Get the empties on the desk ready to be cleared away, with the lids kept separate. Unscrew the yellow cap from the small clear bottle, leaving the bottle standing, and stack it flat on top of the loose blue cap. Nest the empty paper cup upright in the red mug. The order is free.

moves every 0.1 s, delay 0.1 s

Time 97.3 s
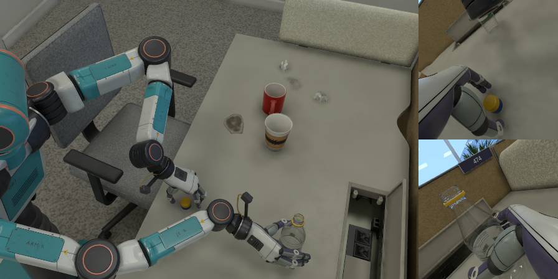C549 R562753381590533528530501405092t515493622i521600620m504601623r487601620l472598601e439733356 L486772423500600500401500512068t515494622i524411623m507412623r492469576l482468568e463702505

Rr500502499 Lt500511500i500490498m500489500l500499502
Rm500501500r500502499 Lt500509500i500491498m500490500
hold
hold
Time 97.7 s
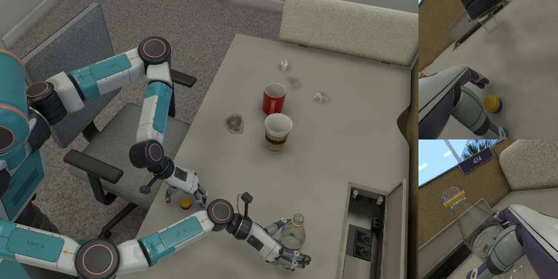C549 R562753381590533528530501405093t515490622i521603619m504605623r487605619l472602598e439733356 L486772423500600500401500512093t515508622i524399620m507398623r492468578l482468570e463702505

hold
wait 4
L500496500
L501488501
L505480504
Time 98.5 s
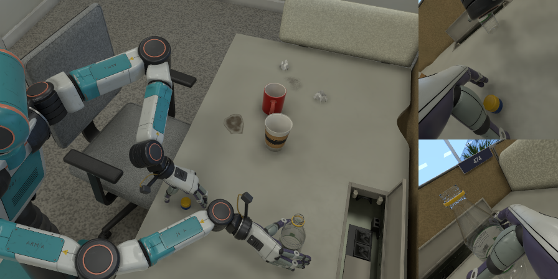C549 R562753381590533528530501405093t515490622i521603619m504605623r487605619l472602598e439733356 L486772423500600500401500512093t515510622i524396619m507395623r492468578l482468570e463701506

L513475511500499500500
L521473519500497500500
R500499500 L529474526500496500500
L535477530500496500500e485493519
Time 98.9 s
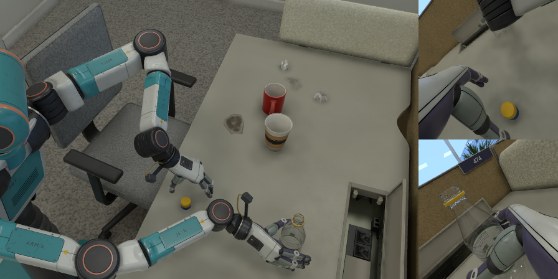C549 R562753381590533529530501405093t515490622i521603619m504605623r487605619l472602598e439733356 L492762427500600500400500510093t515510622i524396619m507395623r492468578l482468570e459698511

R499499500 L537478531500495500500
R497498499 L536479531500495500500
R491496497 L537481533500495500500
R484493495 L538482534500495499500
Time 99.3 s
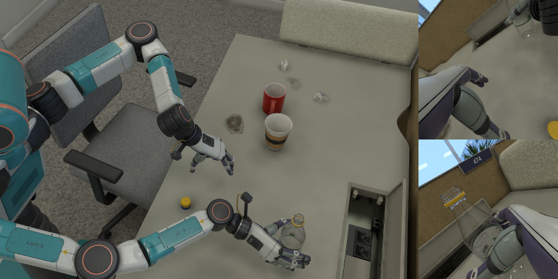C549 R561753380590533528530501405093t515490622i521603619m504605623r487605619l472602598e438733355 L508753440499600500400499503093t515510622i524396619m507395623r492468578l482468570e453696518

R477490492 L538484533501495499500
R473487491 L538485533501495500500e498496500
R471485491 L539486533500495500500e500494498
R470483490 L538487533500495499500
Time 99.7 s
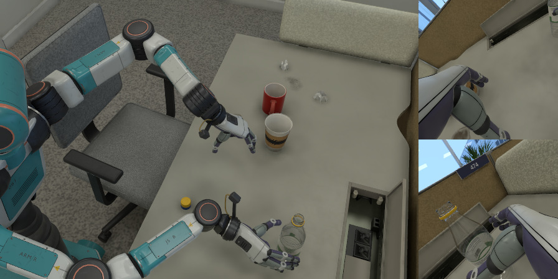C549 R552749378590533528530501405093t515490622i521603619m504605623r487605619l472602598e435735343 L525746455499600500400499495093t515510622i524396619m507395623r492468578l482468570e451696520

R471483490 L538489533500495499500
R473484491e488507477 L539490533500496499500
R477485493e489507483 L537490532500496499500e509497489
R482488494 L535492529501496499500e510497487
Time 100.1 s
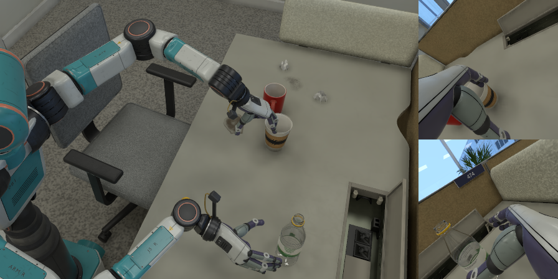C549 R539742374590533528530501405093t515490622i521603619m504605623r487605619l472602598e429736331 L542741469499600500401499489093t515510622i524396619m507395623r492468578l482468570e453695518

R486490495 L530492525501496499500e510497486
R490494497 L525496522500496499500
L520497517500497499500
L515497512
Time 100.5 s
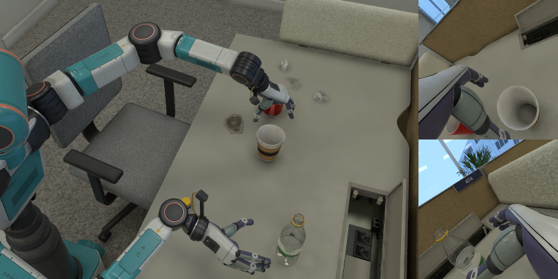C549 R533738372590533528530501405093t515490622i521603619m504605623r487605619l472602598e426737326 L556738480499600500402499483093t515510622i524396619m507395623r492468578l482468570e458694512

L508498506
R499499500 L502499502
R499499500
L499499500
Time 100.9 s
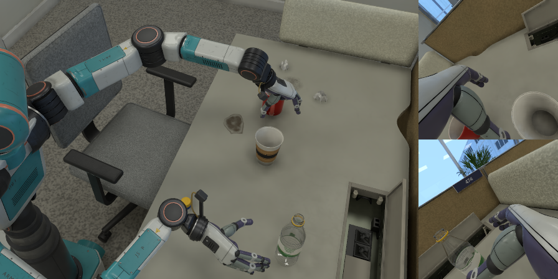C549 R533738372590533528530501405093t515490622i521603619m504605623r487605619l472602598e426737326 L560737484500600500402500482093t515510622i524396619m507395623r492468578l482468570e459694509

hold
hold
L496501494
L491504486
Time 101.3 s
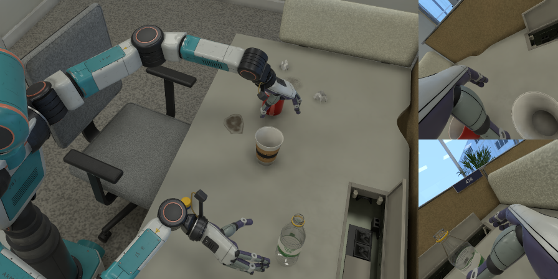C549 R533738372590533528530501405093t515490622i521603619m504605623r487605619l472602598e426737326 L560737483500600500402500482093t515510622i524396619m507395623r492468578l482468570e459694509

L487505479
L485505474
Re500501500 L485509474e499497500
L487514477
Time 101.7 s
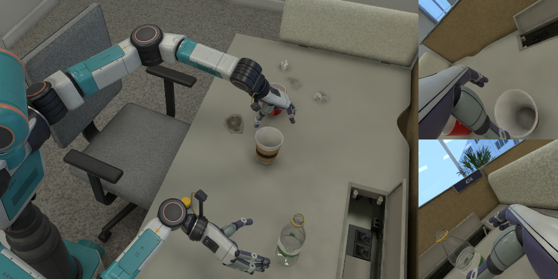C549 R533738372590533528530501405093t515490622i521603619m504605623r487605619l472602598e426737326 L554740474500600500402500482093t515510622i524396619m507395623r492468578l482468570e458695511

L491518485
L496522494
L499520499
L499515500
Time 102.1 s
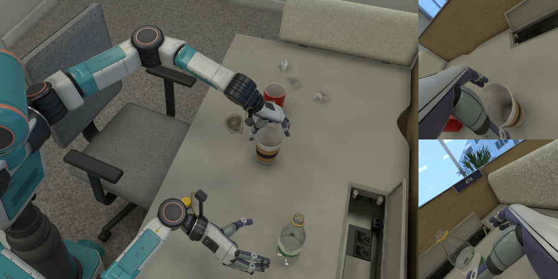C549 R533738372590533529530501405093t515490622i521603619m504605623r487605619l472602598e426737326 L551747468500600500402500482093t515510622i524396619m507395623r492468578l482468570e459696511

L500508500
L500503500
hold
hold
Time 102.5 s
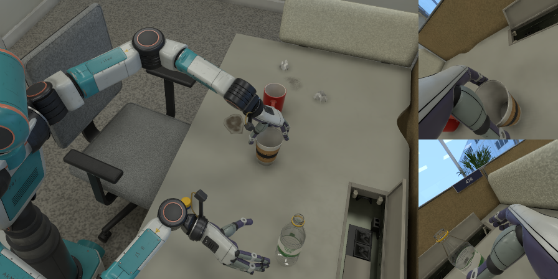C549 R533738372590533528530501405093t515490622i521603619m504605623r487605619l472602598e426737326 L551752468500600500402500482093t515510622i524396619m507395623r492468578l482468570e459698511

Lt500497500i500502501m500502500
Lt500494500i500505502m500506500
Lt500491500i500508503m500509500
Lt500490500i500510503m500510500
Lt500495500i500502501m500499500
Lt500497501m500498500r500501498l500500499
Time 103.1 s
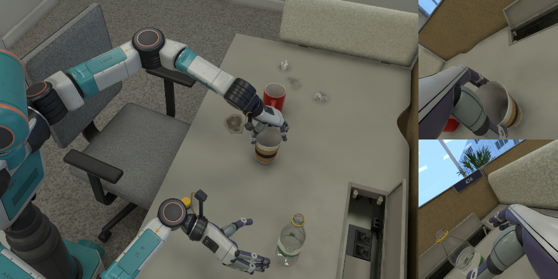C549 R533738372590533528530501405093t515490622i521603619m504605623r487605619l472602598e426737326 L551752468500600500402500482084t515502622i524403621m507405623r492468578l482468570e459698511

Lt500493501i499502500m500499500r500501496l501501496
Lt500494501
Lt500493500i500505501m500503500r500501496l502501496
Lt501491500i500508502m500506500r500501496l501501496
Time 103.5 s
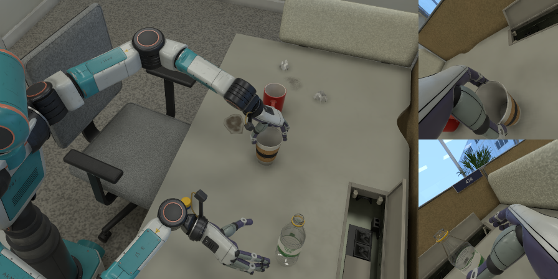C549 R533738372590533528530501405093t515490622i521603619m504605623r487605619l472602598e426737326 L551752468500600500402500482083t515500623i523402621m507403623r492469575l483468567e459698511

Li500509502r500501496
Lt501490500m500505500r500501496l501501496
L500499500r500501496l501500497
Lr500501496l501500497
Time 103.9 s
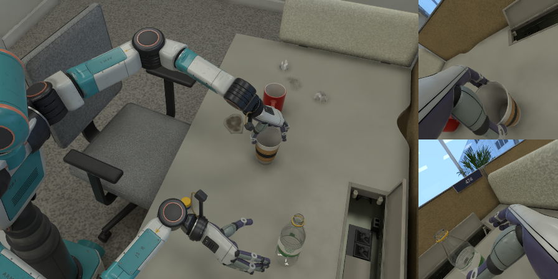C549 R533738372590533528530501405093t515490622i521603619m504605623r487605619l472602598e426737326 L551752468500600500402500482080t515500622i524405622m507406623r492471571l484470561e459698511

Lr500501496
hold
Lr500500496l500499499
hold
L500496501
L500488502
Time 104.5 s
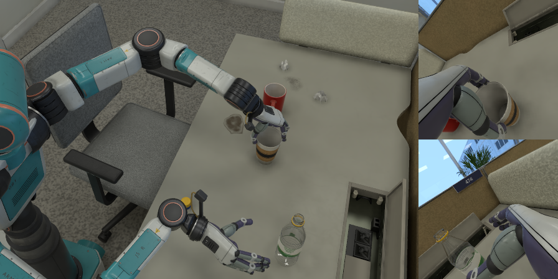C549 R533738372590533528530501405093t515490622i521603619m504605623r487605619l472602598e426737326 L551752468500600500402500482077t515498622i524406622m507407623r492471566l483469557e459698511

L500479505500499500500
L502472511500498500500
L504469520500497500500
L505469531500497500500e493489505
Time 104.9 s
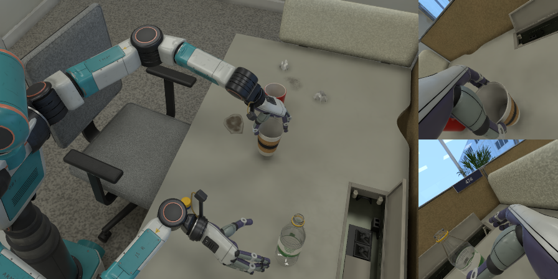C549 R533738372590533528530501405093t515490622i521603619m504605623r487605619l472602598e426737326 L552742472500600500402500480077t516498622i524406622m507407623r492471566l483469557e458695511

L505470539500496500500
L506471541500495500500
L506473542501495500500
L508477544501495500500
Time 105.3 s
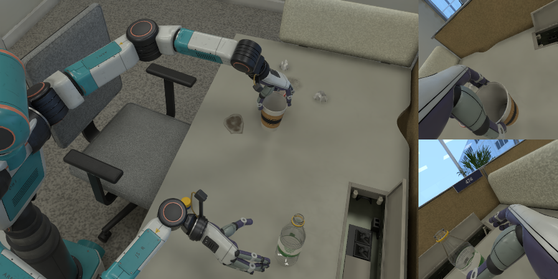C549 R533738372590533529530501405093t515490622i521603619m504605623r487605619l472602598e426737326 L555729488500600500404500473076t516498622i524406622m507407623r492471566l483469557e456692513

L509480545500495500500
L509484547500495500500e503494494
L508487547501496500500
L507490544501496499500
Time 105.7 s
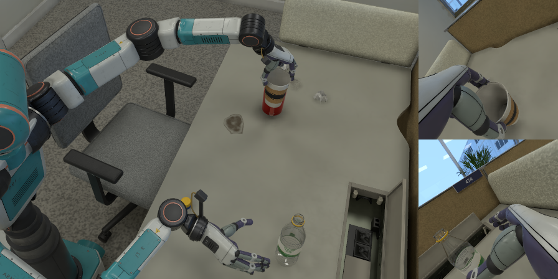C549 R533738372590533528530501405093t515490622i521603619m504605623r487605619l472602598e426737326 L559722509499600500406499466076t516497622i524407622m507407623r492471566l483469557e456690512

L506495539500496500500
L505499533500497500500
L503502525501497499500t500490500i499507501m500505500r500499498
L502507516
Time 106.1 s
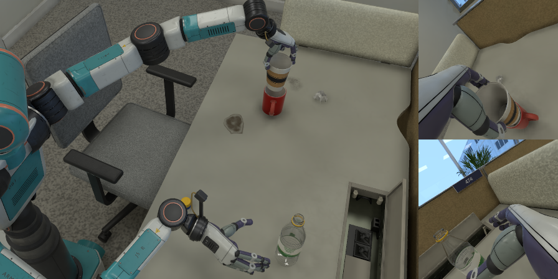C549 R533738372590533528530501405093t515490622i521603619m504605623r487605619l472602598e426737326 L562720525499600499408499462075t516497622i524407622m507407623r492471566l483469557e460690506

L501509508
L500506503
hold
hold
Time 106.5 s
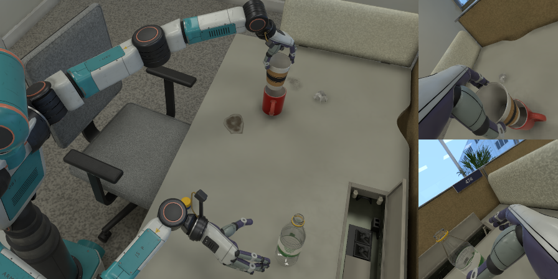C549 R533738372590533528530501405093t515490622i521603619m504605623r487605619l472602598e426737326 L562723528500600500408500461074t515497622i523408622m507409623r492471565l483469557e461692506

hold
L500501499
L501503499498500499500
L501505499
L500506500498500499500i500505501m500503500
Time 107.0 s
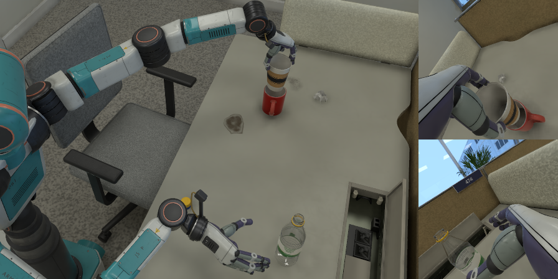C549 R533738372590533528530501405093t515490622i521603619m504605623r487605619l472602598e426737326 L563724527501600499408500461073t515496622i523408622m507409623r492471565l483469557e461692506

L500506500t501492500l500500502
L500505501499500499500m500502500r499500499
L500505500t501491500m500503500
L499505500
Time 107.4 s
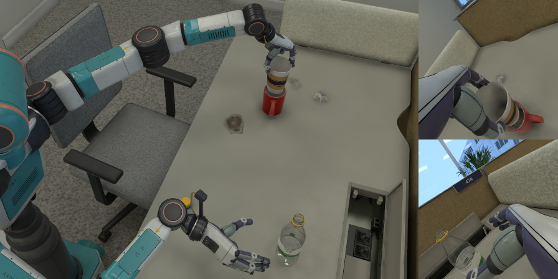C549 R533738372590533528530501405093t515490622i521603619m504605623r487605619l472602598e426737326 L563727527502600497408501461073t515496622i524408622m507409623r492471565l483469558e460694507

L500505500t501490500l501500501
L500504501r500500498
L500504500l501500500
L499504500
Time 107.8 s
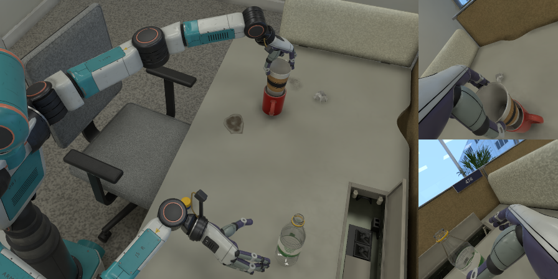C549 R533738372590533528530501405093t515490622i521603619m504605623r487605619l472602598e426737326 L563729527502600497408501461073t515496622i524408622m507409623r492471565l483469558e460695508

L499505500
L499505500
L499505499
L499505499
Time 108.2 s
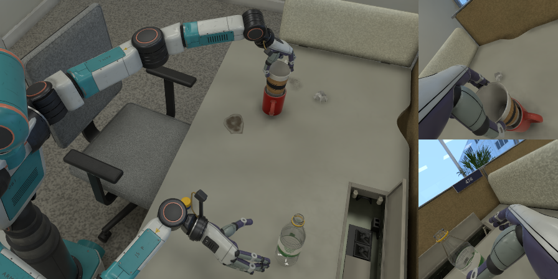C549 R533738372590533528530501405093t515490622i521603619m504605623r487605619l472602598e426737326 L563732527502600497408501461073t515496622i524408622m507409623r492471565l483469557e459696510

L499505500
L499504501
L499504501
L500505500
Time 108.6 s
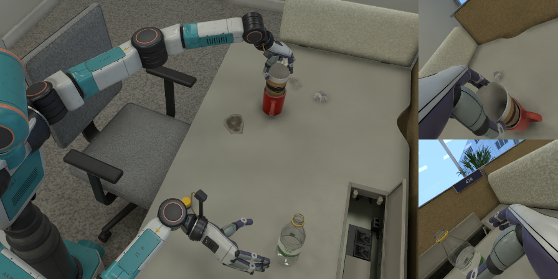C549 R533738372590533528530501405093t515490622i521603619m504605623r487605619l472602598e426737326 L563734527502600497408501461073t515496622i524408622m507409623r492471565l483469557e459697511

L500505500
L500505500
L499505500
L499505500t500492500l501500502
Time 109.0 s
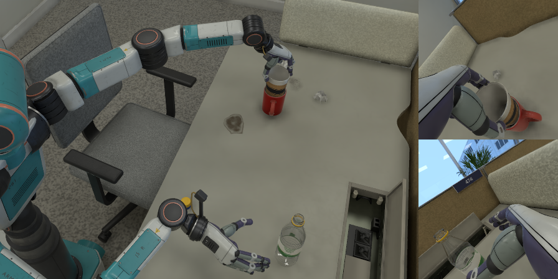C549 R533738372590533528530501405093t515490622i521603619m504605623r487605619l472602598e426737326 L563736527502600497408501461073t516496622i524408622m507409623r492471565l483469557e459698511

L500504500
L500504500
L499504500e500498501
L499505501
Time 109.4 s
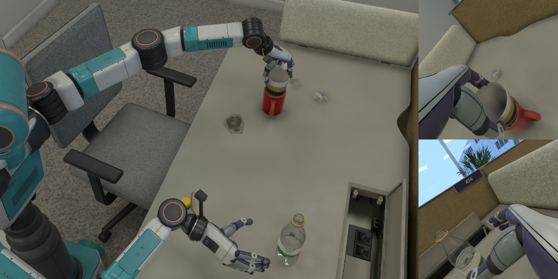C549 R533738372590533528530501405093t515490622i521603619m504605623r487605619l472602598e426737326 L563739527502600497408501461073t516496622i524408622m507409623r492471565l483469558e459699512

L500499500
hold
hold
L499498500
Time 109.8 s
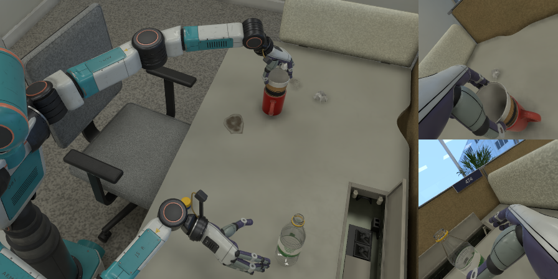C549 R533738372590533528530501405093t515490622i521603619m504605623r487605619l472602598e426737326 L563739527502600497408501461074t515497622i524407622m507409623r492471565l483469558e459698511

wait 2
Lt500493500i499504501m500502500r500500499
Lt500498500i500501500m500501500r500500499l500500501
Lt500501500i500499500m500499500r500500499l500500499
Lr500500499l500500499
Lt500501500i500499500m500499500r499500500l501500500
Lt500501500m500499500r499500500l500500501
Lt500503500i500497499m500497500r500500501
Lt500507500i500493498m500493500r500500503l500500502
Lt499510500i500491498m500490500l500500508
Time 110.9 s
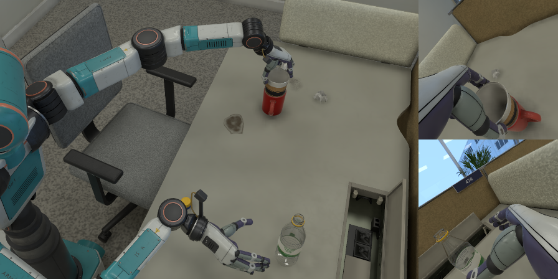C549 R533738372590533528530501405093t515490622i521603619m504605623r487605619l472602598e426737326 L563739527502600497408501461079t516499622i524405622m506406623r492471565l482469558e459698512

Lt499509500i500493498m500491500r500501506l500500505
Li500497499r500500506l500499508
Lr500500505l500498505
Lm500499499
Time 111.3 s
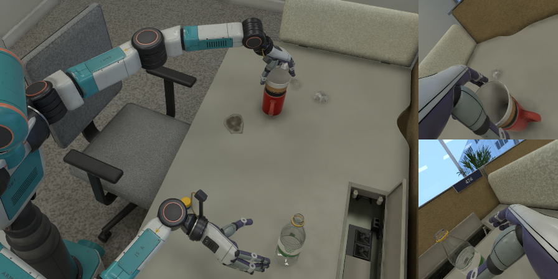C549 R533738372590533528530501405093t515490622i521603619m504605623r487605619l472602598e426737326 L563739527502600497408501461093t515510622i524396619m507396624r492471573l482469565e459698512

Lr500499502l500499502
Ll500500502
Lr499499502
hold
Lr500499501l501500502
L499498500r500499501
L499490501r500499501
L497481501
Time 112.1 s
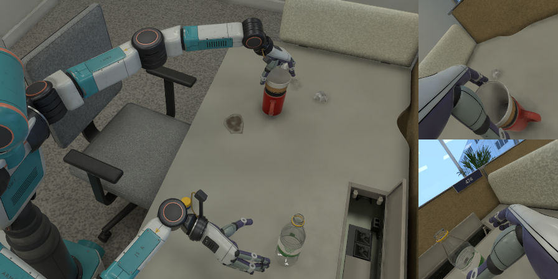C549 R533738372590533528530501405093t515490622i521603619m504605623r487605619l472602598e426737326 L563739527502600497408501461093t515511622i524396619m507395623r492469578l482468570e458698512

L493472502
L488467505
L484466507
L481468507
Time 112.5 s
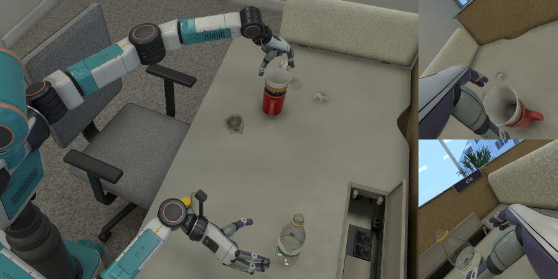C549 R533738372590533528530501405093t515490622i521603619m504605623r487605619l472602598e426737326 L560728529502600497408501461093t515511622i524396619m507395623r491469578l482468570e457694513

L482472506
L485477505
L489483503
L492488502
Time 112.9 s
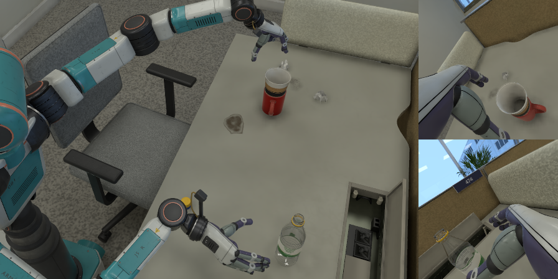C549 R533738372590533528530501405093t515490622i521603619m504605623r487605619l472602598e426737326 L553716531502600497408501461093t515511622i524396619m507395623r491469578l482468570e451691519

L496493501
hold
hold
hold
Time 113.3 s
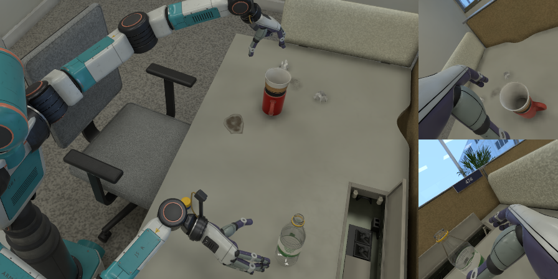C549 R533738372590533528530501405093t515490622i521603619m504605623r487605619l472602598e426737326 L551712532502600497408501461093t515511622i524396619m507395623r491469578l482468570e450690520

hold
hold
hold
hold
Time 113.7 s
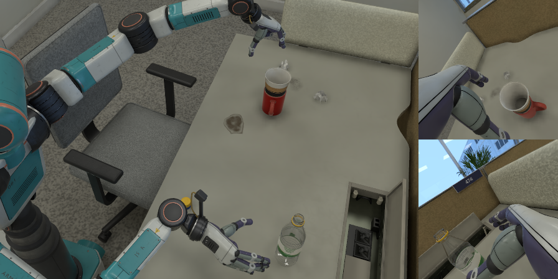C549 R533738372590533528530501405093t515490622i521603619m504605623r487605619l472602598e426737326 L551712532502600497408501461093t515511622i524396619m507395623r491469578l482468570e450690520

hold
hold
hold
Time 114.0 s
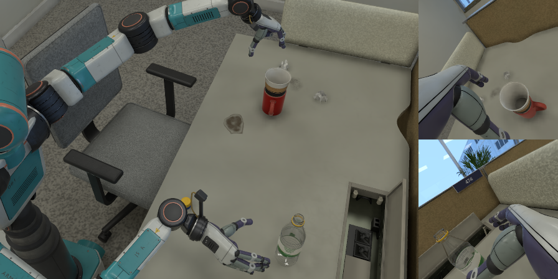C549 R533738372590533528530501405093t515490622i521603619m504605623r487605619l472602598e426737326 L551712532502600497408501461093t515511622i524396619m507395623r491469578l482468570e450690520

L499499500
done
